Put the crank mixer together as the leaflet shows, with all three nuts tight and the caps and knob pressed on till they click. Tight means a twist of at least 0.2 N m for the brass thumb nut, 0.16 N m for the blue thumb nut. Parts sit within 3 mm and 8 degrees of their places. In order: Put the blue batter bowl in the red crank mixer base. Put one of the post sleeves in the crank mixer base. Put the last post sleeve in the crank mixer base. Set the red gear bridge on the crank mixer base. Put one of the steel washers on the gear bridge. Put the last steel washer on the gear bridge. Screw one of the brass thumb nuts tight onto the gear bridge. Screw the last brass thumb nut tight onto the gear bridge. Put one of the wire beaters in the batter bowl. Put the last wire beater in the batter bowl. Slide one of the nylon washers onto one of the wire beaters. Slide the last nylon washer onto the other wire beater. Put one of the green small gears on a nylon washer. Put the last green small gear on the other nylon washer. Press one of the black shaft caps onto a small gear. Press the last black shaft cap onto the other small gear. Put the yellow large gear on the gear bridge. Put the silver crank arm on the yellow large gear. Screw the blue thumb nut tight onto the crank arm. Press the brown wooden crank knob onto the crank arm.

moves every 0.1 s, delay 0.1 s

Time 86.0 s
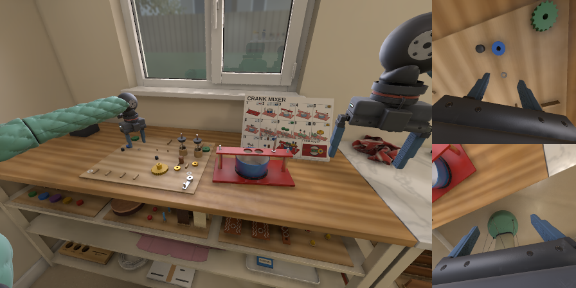C529 R579553329500600500592500462110e677520252 L398606447500600500567500574060e336558337

hold
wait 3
L500504499501500500468
L500510500
L500513499
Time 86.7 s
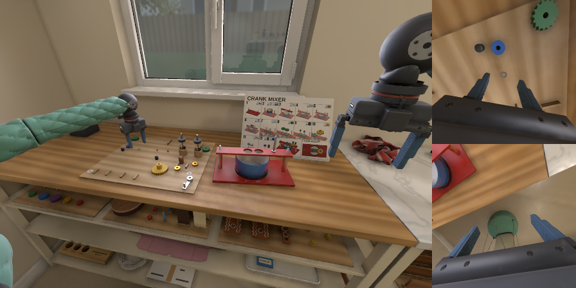C529 R579553329500600500592500462110e677520252 L398608448500600501567499574059e336558337

L500513499
L500510499
L500506499
L501502499
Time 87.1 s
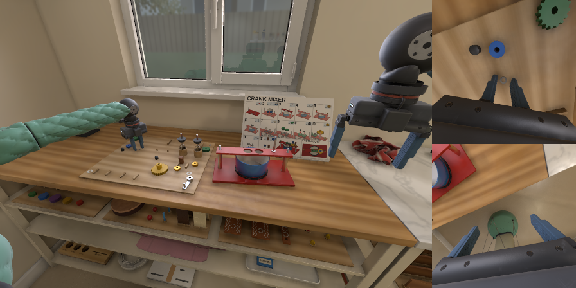C529 R579553329500600500592500462110e677520252 L398613448500600501567499574028e336559337

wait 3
L500499498500500500484
hold
hold
L501499499
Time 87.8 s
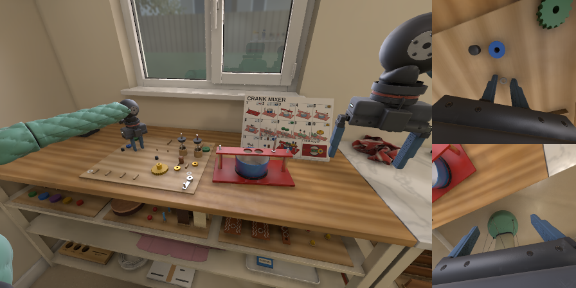C529 R579553329500600500592500462110e677520253 L398613448500600500567500574014e336559337

hold
hold
L501496499500500500497
L501489499
L501484499
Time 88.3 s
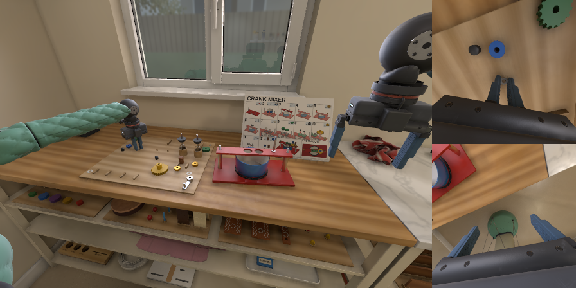C529 R579553329500600500592500462110e677520252 L398612448500600500567500574014e336559337

L500482498
L500486498
L500492499
L501497499
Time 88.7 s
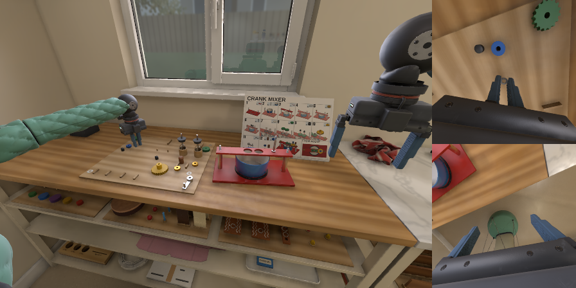C529 R579553329500600500592500462110e677520253 L398607448500600500567500574014e336559337

hold
hold
Re499502505 L509495495e505496506
L519492491
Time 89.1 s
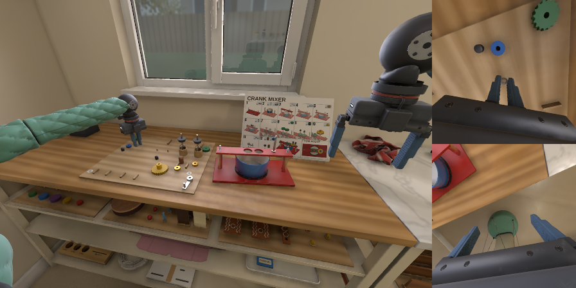C529 R579553329500600500592500462110e677520252 L399607447500600500567500574014e336558337

L530487487
L536485484
L544482482
L548480480
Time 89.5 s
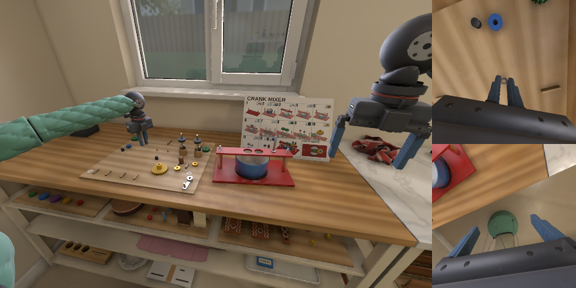C529 R579553329500600500592500462110e677521253 L413602441500600501567500574014e338557340

L550479479
L549479478e517492519
L550479478
L551478478
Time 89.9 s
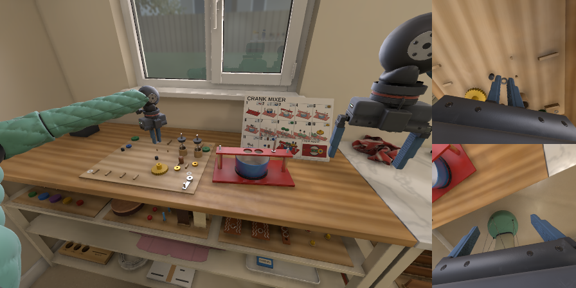C529 R579553329500600500592500462110e677520253 L434594432500600501567500574014e343554345

L551480479
L550481479
L551482478e525492524
L551482478e528490525
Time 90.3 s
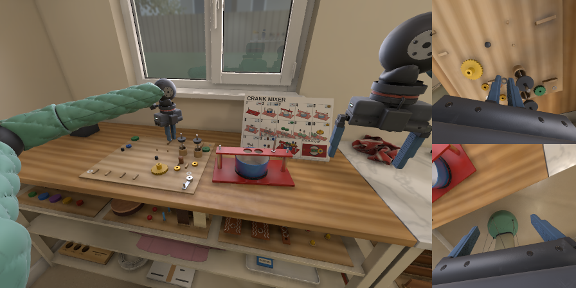C529 R579553329500600500592500462110e677520253 L454587424500600500567500574014e351552353

L552482478
L551483478
L553484477
L551486478e535491525
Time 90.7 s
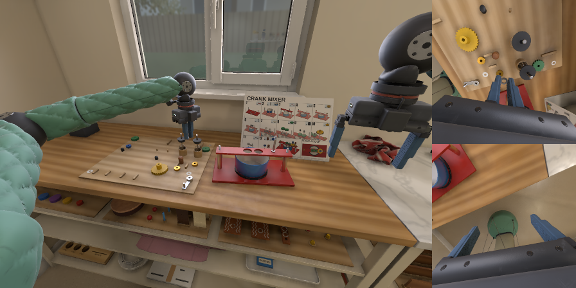C529 R579553329500600500592500462110e676520253 L475581415500600501567500574014e362548363

L552489478e538489525
L550490478
L544495480
L536497483
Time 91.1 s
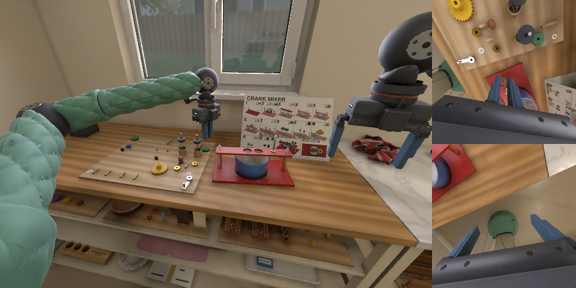C529 R579553329500600500592500462110e676520253 L495577407500600501567500574014e376544371

L527500488
L518501492
L509500495
hold
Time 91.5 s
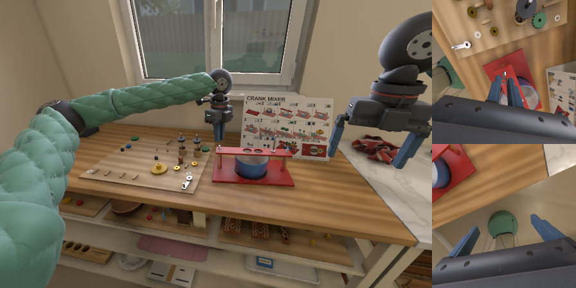C529 R579553329500600500592500462110e676520253 L503578403500600500567500574014e382544374

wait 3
L500499499
hold
L499499499
hold
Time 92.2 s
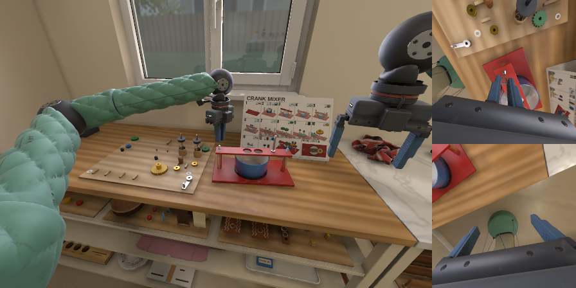C529 R579553329500600500592500462110e676520253 L503578403500600500567500574014e382544374

L500499499
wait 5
L499504500
L499510500
L499512500e503505502
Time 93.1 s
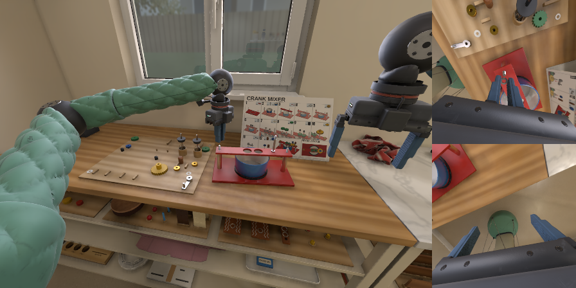C529 R579553329500600500592500462110e676520253 L503580403500600500567500574014e382546374

L499510500e504503502
hold
L500501499
hold
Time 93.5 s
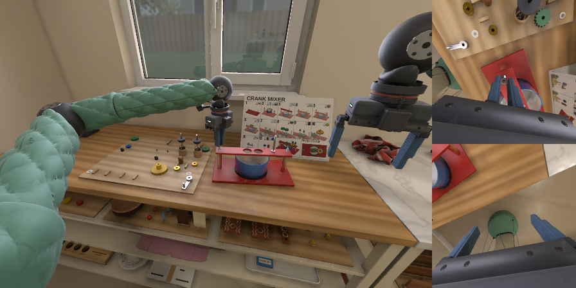C529 R579553329500600500592500462110e676520253 L503583404500600500567500574014e381546374

hold
L500500499
L500501499
L500502499
L500503498
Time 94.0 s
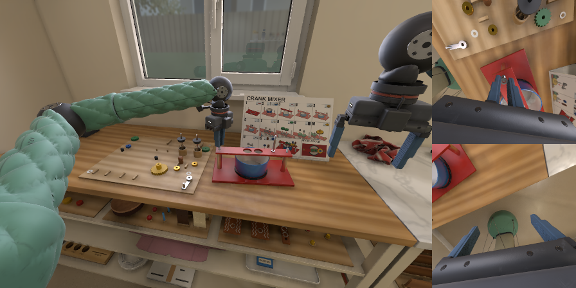C529 R579553329500600500592500462110e676520253 L503584404500600500567500574014e381546374

L500506498
L500508499
L500507499
L500505499
